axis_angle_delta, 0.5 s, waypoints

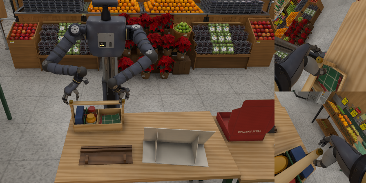R 455 -224 222, 0 0 -100, 57 -82 0, 60, tips 16 10 124, 24 84 125, 6 84 126, -10 40 66, -21 39 60. L 449 141 222, 0 0 -100, 86 -51 0, 60, tips 15 -9 124, 24 -84 125, 6 -84 125, -10 -40 66, -22 -40 58. Base. Camera 1832 193 1231, -83 3 -56, 1 100 2

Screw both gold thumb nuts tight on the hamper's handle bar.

right position: -0.6 -0.6 3.5; rotation: 0.03 0.01 1.00 4.5; gripper: 6.0; thumb: 0.0 0.0 0.0; index: 0.0 0.0 0.0; middle: 0.0 0.0 0.0; ring: 0.0 0.0 0.0; little: 0.0 0.0 0.0
left position: -0.8 0.6 3.6; rotation: 0.01 0.00 1.00 5.9; gripper: 6.0; thumb: 0.0 0.0 0.0; index: 0.0 0.0 0.0; middle: 0.0 -0.1 0.0; ring: 0.0 0.1 0.0; little: 0.1 0.1 0.1
base: 0.0 0.0 0.0
